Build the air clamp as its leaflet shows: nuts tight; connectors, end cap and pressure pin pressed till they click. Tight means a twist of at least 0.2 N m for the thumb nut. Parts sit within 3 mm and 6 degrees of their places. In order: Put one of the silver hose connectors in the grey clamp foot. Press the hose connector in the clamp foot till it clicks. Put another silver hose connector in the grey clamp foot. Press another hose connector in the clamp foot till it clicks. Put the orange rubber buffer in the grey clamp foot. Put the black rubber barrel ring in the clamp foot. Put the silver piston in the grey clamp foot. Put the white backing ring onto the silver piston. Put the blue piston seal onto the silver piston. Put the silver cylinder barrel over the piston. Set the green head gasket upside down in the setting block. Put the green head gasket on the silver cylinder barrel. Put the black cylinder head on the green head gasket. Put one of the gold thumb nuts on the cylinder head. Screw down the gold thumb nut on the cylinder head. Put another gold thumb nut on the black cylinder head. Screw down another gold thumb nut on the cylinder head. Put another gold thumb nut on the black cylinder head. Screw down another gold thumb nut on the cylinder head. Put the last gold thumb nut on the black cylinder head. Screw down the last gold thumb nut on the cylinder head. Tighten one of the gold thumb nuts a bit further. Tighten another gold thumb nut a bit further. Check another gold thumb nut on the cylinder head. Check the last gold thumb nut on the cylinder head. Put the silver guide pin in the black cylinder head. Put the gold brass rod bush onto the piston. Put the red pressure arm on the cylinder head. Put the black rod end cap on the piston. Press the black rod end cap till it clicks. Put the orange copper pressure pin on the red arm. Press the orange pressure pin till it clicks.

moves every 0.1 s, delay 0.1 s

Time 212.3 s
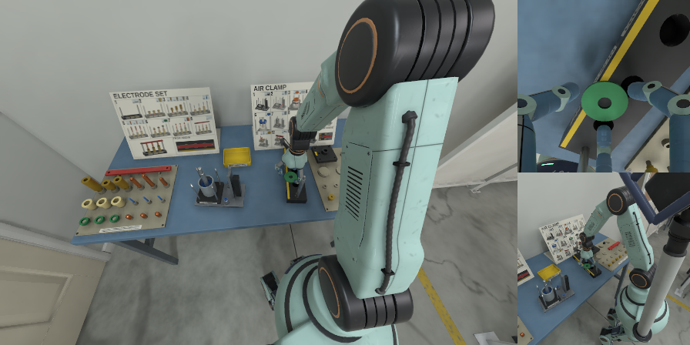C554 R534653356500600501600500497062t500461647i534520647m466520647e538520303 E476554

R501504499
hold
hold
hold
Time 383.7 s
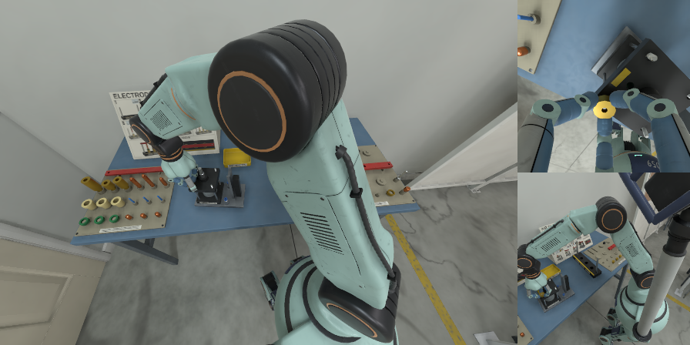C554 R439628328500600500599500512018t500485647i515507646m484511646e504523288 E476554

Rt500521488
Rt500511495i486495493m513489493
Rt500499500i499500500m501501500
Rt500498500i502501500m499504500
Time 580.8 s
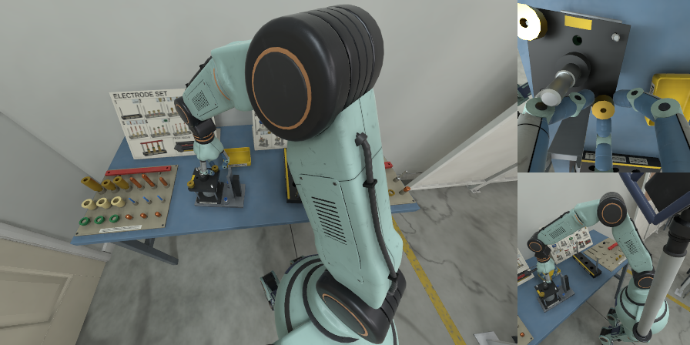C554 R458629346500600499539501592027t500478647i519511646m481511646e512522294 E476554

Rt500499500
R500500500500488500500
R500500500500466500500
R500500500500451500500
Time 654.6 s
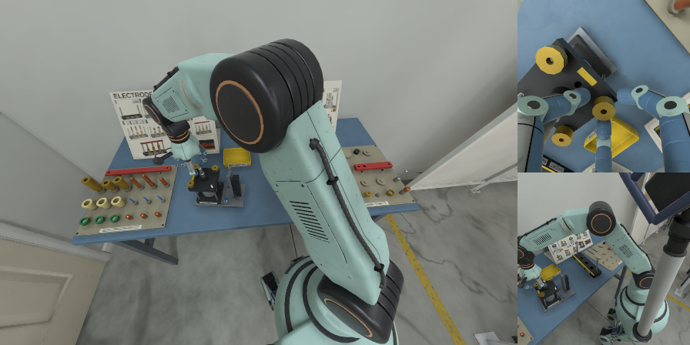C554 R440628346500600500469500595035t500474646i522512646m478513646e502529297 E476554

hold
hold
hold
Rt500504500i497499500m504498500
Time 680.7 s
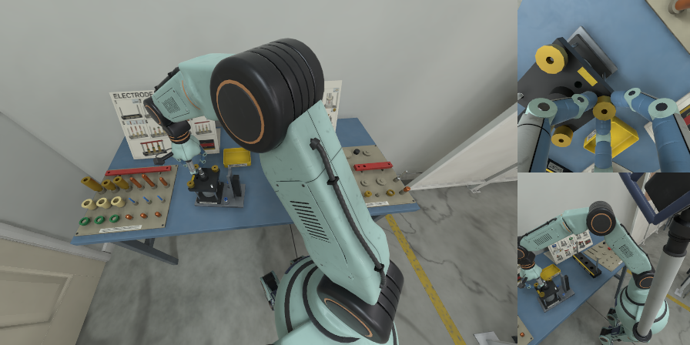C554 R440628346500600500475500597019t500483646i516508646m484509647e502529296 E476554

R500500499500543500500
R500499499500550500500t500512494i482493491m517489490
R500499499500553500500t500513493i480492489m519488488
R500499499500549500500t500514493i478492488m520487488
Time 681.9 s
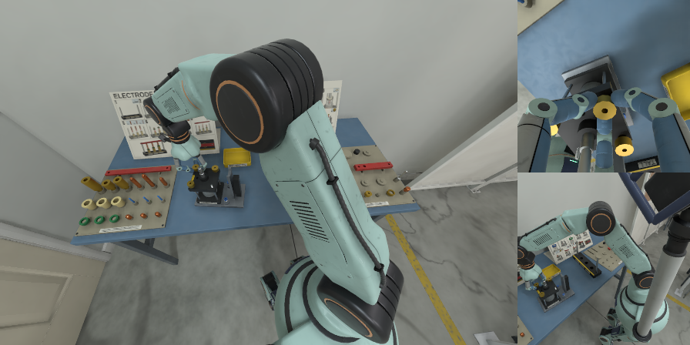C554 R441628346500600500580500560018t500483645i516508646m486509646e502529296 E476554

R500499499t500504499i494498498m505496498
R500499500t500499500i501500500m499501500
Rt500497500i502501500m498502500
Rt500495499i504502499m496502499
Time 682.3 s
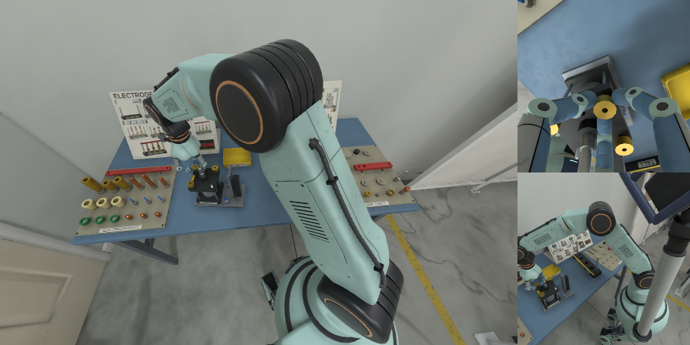C554 R440628346501600500580500560022t500482646i518509647m484510647e502529297 E476554

Rt500493500i505504500m493503500
Ri503504500m494502500
Rt500497501
R500500500500496500500i500501500m499500500
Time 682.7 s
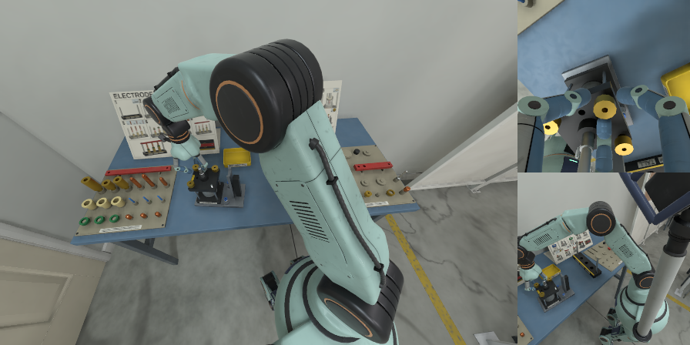C554 R440628346501600500580500560035t500475646i522512646m478513647e502529297 E476554

R500500500500477500500
R500500500500456500500
R499500500500447500500
R499499500500445500500
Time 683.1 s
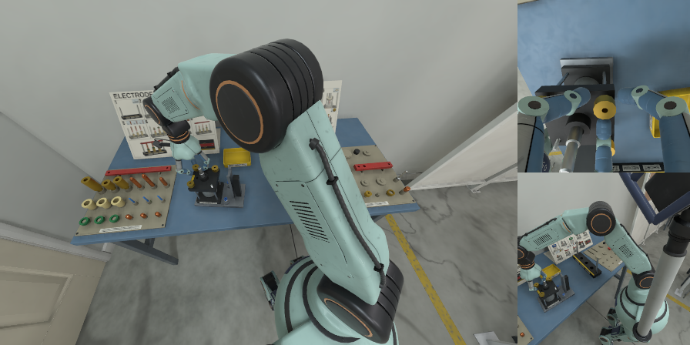C554 R440628346500600500546500589035t500474647i522513646m478513647e502529297 E476554

R500499500500445500500
R500500500499449500500
R500500500499468500500
R500500500500489500500
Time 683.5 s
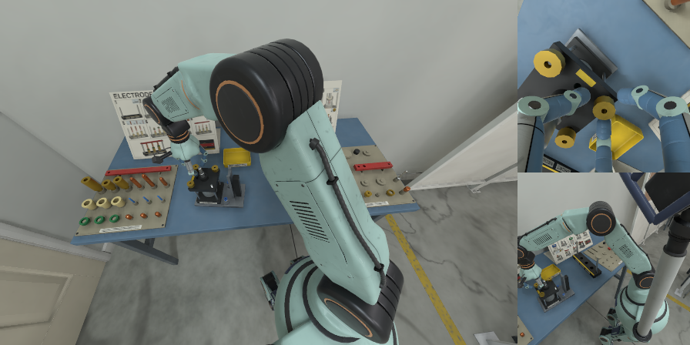C554 R440628346500600500472500596035t500474647i522513646m478513647e502529297 E476554

hold
hold
hold
hold
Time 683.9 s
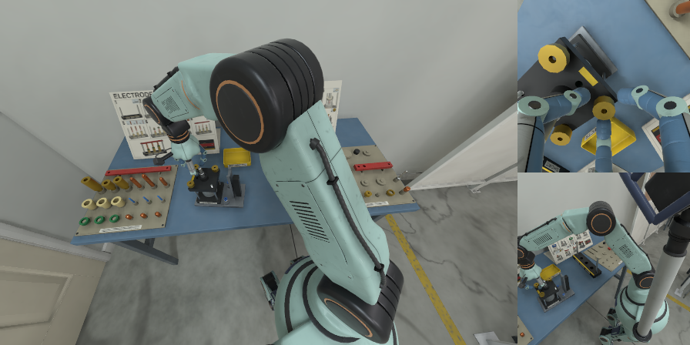C554 R440628346500600500468500595035t500474647i522513646m478513647e502529297 E476554

hold
hold
hold
hold
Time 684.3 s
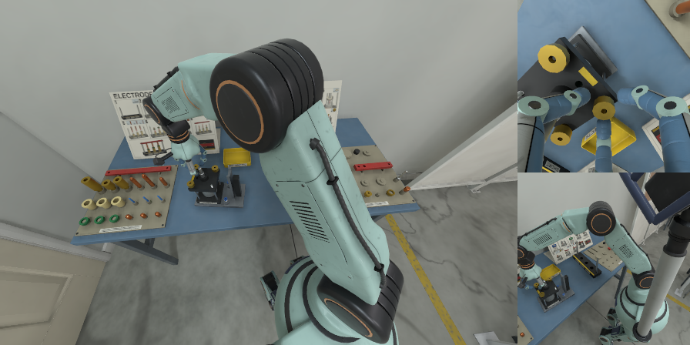C554 R440628346500600500468500595035t500474647i522513646m478513647e502529296 E476554

hold
hold
hold
hold
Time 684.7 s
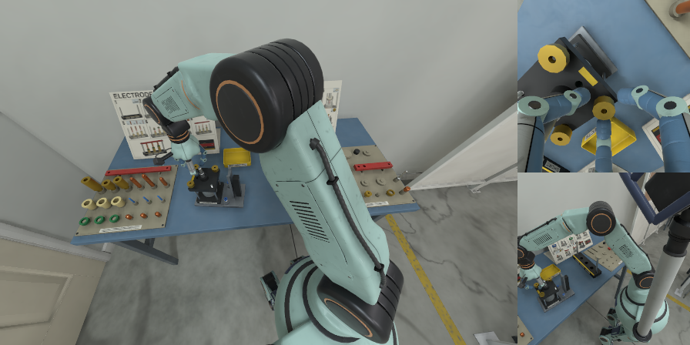C554 R440628346500600500468500595035t500474647i522513646m478513647e502529296 E476554

hold
hold
hold
hold
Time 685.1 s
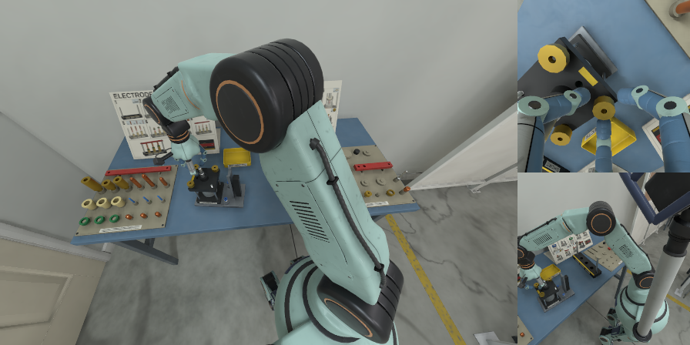C554 R440628346500600500468500595035t500474647i522513646m478513647e502529296 E476554

hold
hold
hold
hold
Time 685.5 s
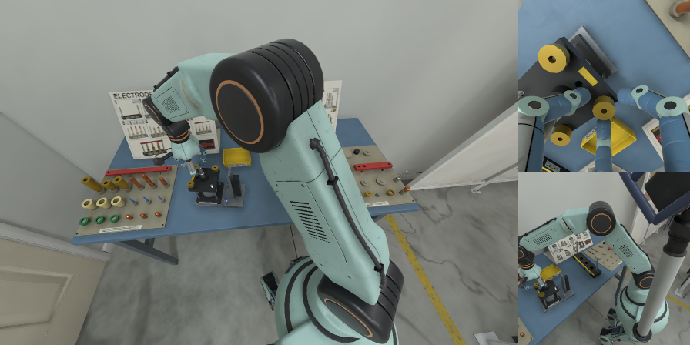C554 R440628346500600500468500595035t500474647i522513646m478513647e502529296 E476554

hold
hold
hold
hold
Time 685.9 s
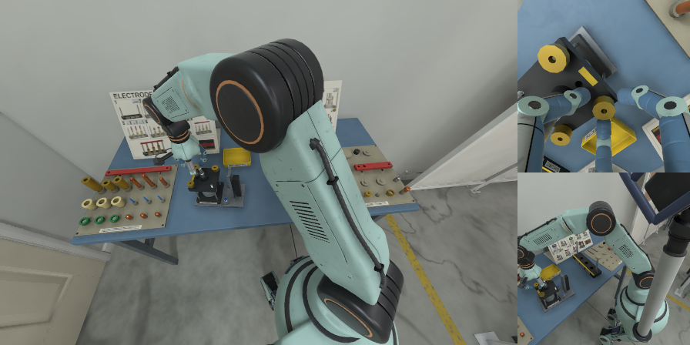C554 R440628346500600500468500595035t500474647i522513646m478513647e502529296 E476554

hold
hold
hold
hold
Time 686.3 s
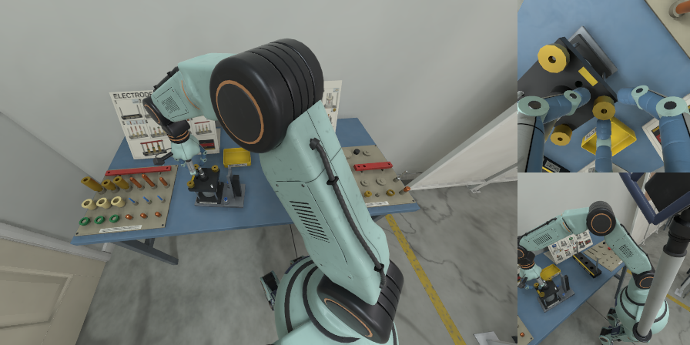C554 R440628346500600500468500595035t500474647i522513646m478513647e502529296 E476554

hold
hold
hold
Rt500502500i498499500m502499500
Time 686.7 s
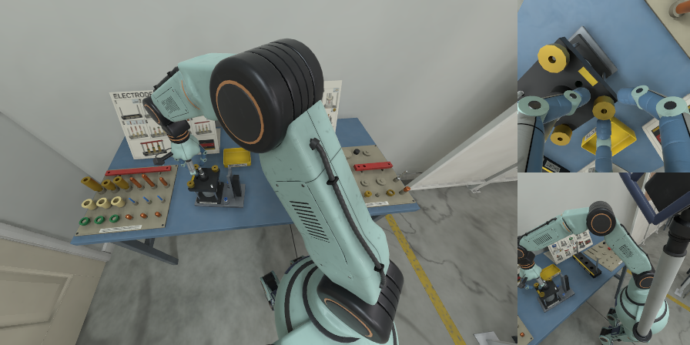C554 R440628346500600500468500595035t500474647i522513646m478513647e502529296 E476554

Rt500505500i496498500m504497500
Rt500505500i496498500m504497500
Rt500505500i496498500m505497500
Rt500505500i496498500m505498500
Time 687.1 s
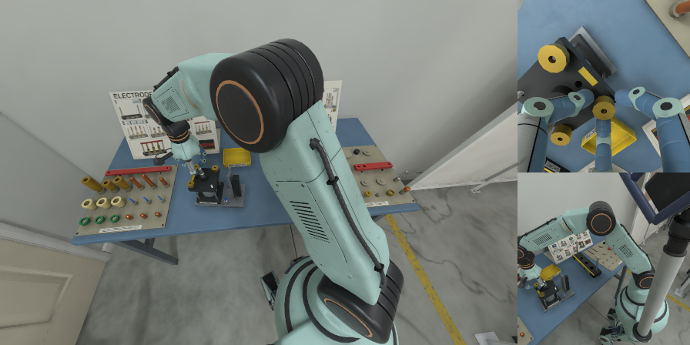C554 R440628346500600500468500595027t500479647i519511646m481511647e502529296 E476554

Rt500505500i496498500m501500500
Rt500501500i496497500
Rt500502499i499499499m504498498
Rt500508496i491495495m512493494
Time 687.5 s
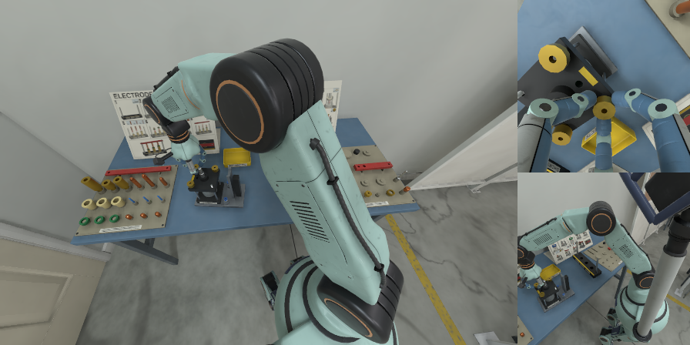C554 R440628346500600500468500595022t500482647i516509647m482511647e502529297 E476554

R500501500500510500500t500513494i486492492m518490491
R500501500500524500500
R500500500500536500500t500511495m516490492
R500500500500546500500i486495493
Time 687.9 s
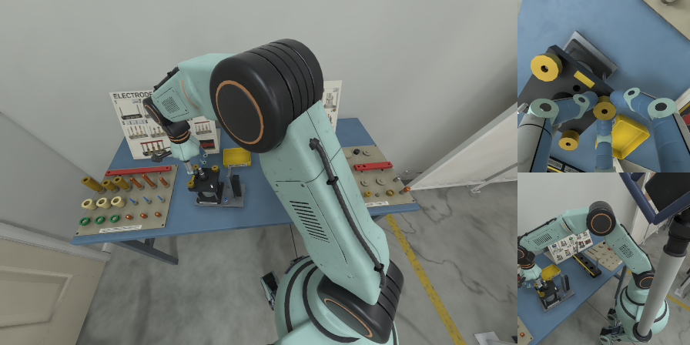C554 R440628346500600500492500600019t500484646i516507646m484510646e502529297 E476554

R500501500500551500500t500512495i483494492m516488491
R501501500500552500500t500513493i481493490m518487489
R501501500500545500500t500515493i479492489m520486488
R502501500500535500500t500515492
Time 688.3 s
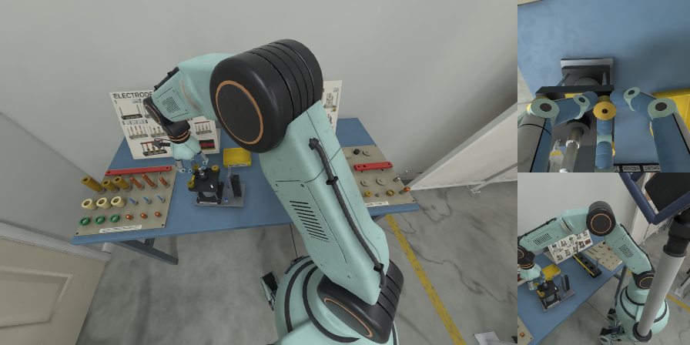C554 R440628346500600500568500574018t500484646i516507646m485510646e502529297 E476554

R502501500500520500500i478493488
R502501499500508500500m519486488
hold
hold
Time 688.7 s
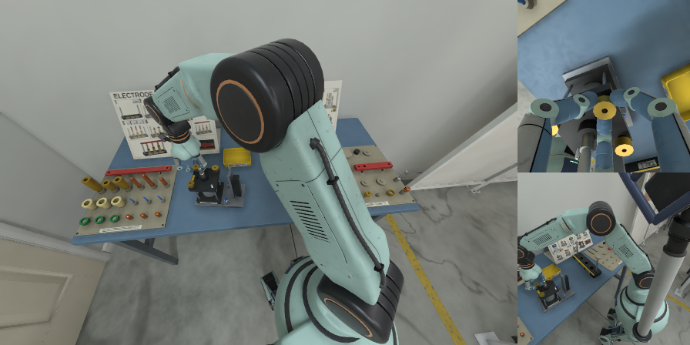C554 R440628346500600500580500559018t500484646i516507646m485510646e502529297 E476554

hold
Ri477494488
Rt500509496i487496494m511492494
R502500499t500501500i499500500m501499500
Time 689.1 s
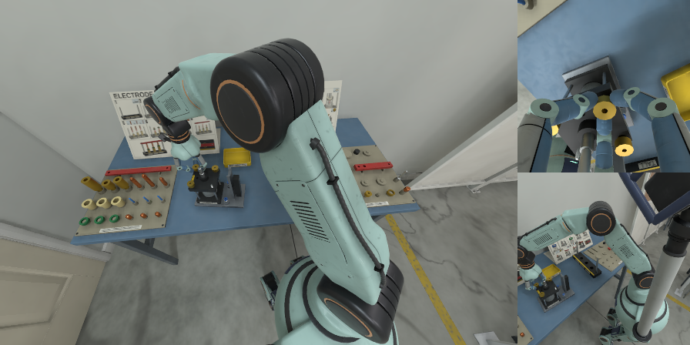C554 R440628346500600500580500559018t500484646i516507646m485510646e502529297 E476554

Rt500498500i502501500m498501500
Rt500497500i503502500m497502500
Rt500493500i505504500m494503500
Rt500492500i505505500
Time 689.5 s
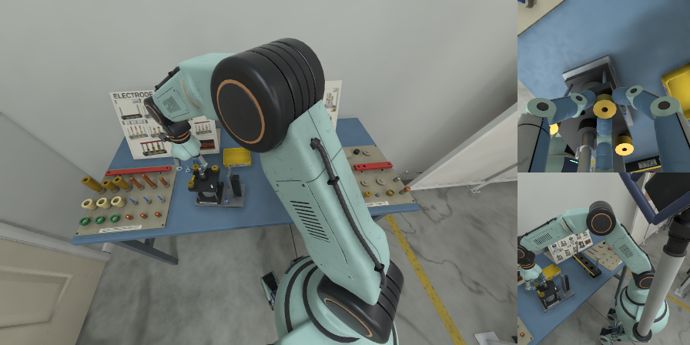C554 R441628346500600500580500560025t500480647i520509646m483511647e502529297 E476554

Rt500495500i503504500
Ri500502500
R500500500500489500500
R499500500500467500500
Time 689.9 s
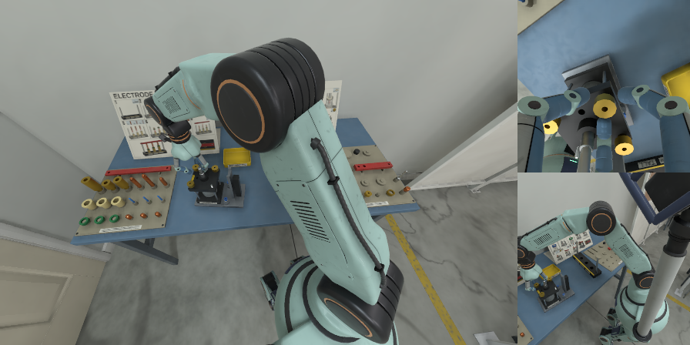C554 R441628346500600500579500561036t500474647i523513646m478513647e502529297 E476554

R499500500500451500500
R500500500500446500500
R500500500500445500500
R500500501500445500500
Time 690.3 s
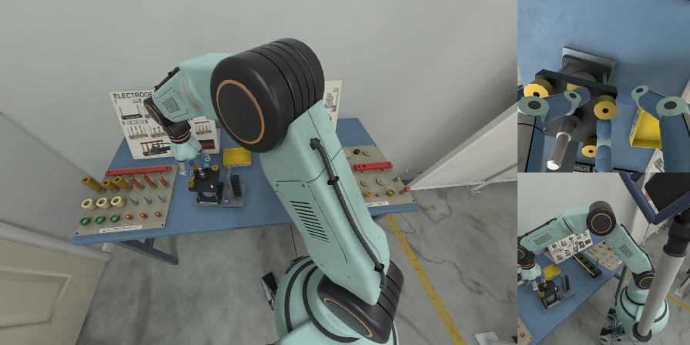C554 R441628346500600500519500598036t500474647i522513646m478513647e502529296 E476554

R500500501500455500500
R500500500500477500500
hold
R500500500
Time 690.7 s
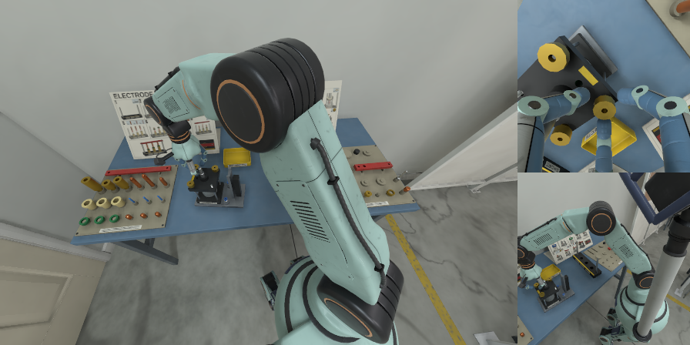C554 R440628346500600500468500595036t500474647i522513646m478513647e502529296 E476554

hold
hold
hold
Rt500505500i496498500m505497500
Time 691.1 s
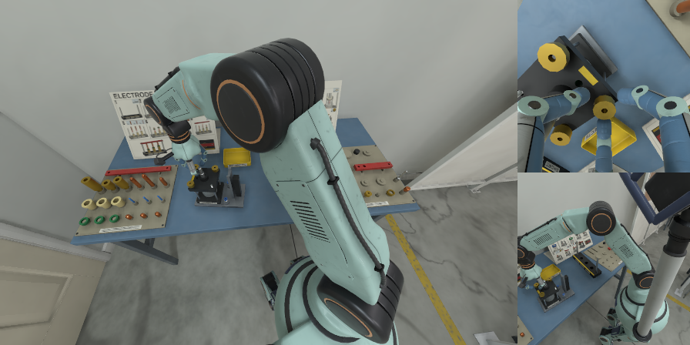C554 R441628346500600500468500595036t500474647i522513646m478513647e502529297 E476554

hold
Rt500505500i496498500m505497500
Rt500505500i496498500m505497500
Rt500505500i496498500m505497500
